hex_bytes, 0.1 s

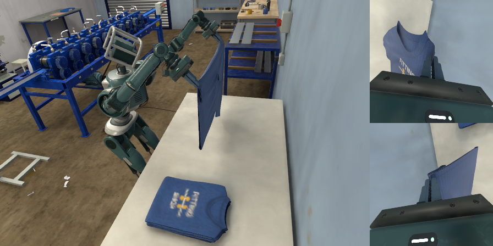R 19 473 955, 68 71 -19, -68 70 20, 4. L 200 479 1552, 67 72 -19, 69 -70 -20, 4. Base. Camera 1817, -4 58 81, 100 7 0

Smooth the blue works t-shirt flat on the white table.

800800800800800800FE3800800800800800800FFF800800800
